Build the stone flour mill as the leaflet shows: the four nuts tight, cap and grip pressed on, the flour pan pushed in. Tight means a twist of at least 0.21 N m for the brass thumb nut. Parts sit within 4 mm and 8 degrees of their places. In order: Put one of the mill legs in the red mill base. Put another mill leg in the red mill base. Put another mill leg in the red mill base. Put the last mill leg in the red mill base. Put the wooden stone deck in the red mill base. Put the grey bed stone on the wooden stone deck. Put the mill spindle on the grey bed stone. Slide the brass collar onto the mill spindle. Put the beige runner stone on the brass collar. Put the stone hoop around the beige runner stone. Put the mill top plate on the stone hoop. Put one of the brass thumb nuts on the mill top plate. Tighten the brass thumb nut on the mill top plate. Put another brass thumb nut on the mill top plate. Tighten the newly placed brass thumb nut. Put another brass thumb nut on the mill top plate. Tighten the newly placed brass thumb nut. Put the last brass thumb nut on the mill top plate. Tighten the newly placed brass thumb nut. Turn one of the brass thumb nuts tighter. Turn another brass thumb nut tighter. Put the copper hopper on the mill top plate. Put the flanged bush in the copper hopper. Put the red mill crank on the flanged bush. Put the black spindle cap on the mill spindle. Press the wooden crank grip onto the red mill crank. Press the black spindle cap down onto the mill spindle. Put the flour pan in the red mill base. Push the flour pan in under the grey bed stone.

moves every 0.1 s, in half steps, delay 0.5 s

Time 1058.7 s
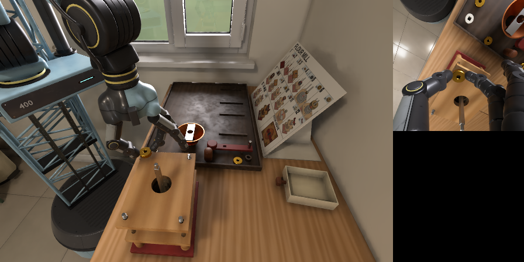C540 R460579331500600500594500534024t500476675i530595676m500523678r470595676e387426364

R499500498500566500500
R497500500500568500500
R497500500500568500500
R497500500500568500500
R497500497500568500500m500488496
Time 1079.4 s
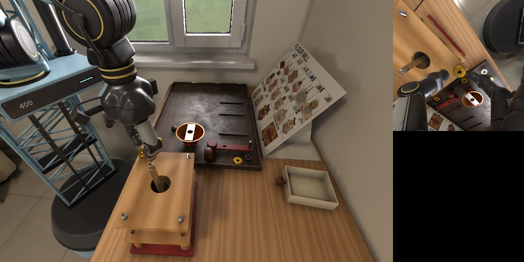C540 R461576329501600500434501575040t500467676i530625657m500531678r470625657e376429348

R498508501501472502500
R498508501500470500500
R498506501500470500500
R497506500498470501500
R500508500498470501500
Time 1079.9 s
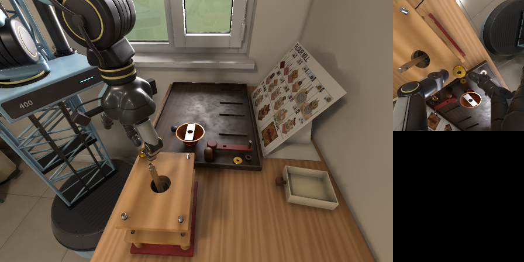C540 R461576329501600500430501571040t500467676i530625657m500531678r470625657e376429347

R500508500500474500500
R500506500501486502500
R497504500
R500504500500500500500
hold
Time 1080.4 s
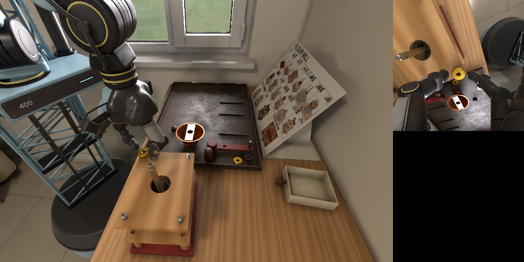C540 R460578329500600500413500550040t500467676i530625657m500531678r470625657e375431343

hold
hold
hold
Rt500502500m500498500
Rt500505500m500495500
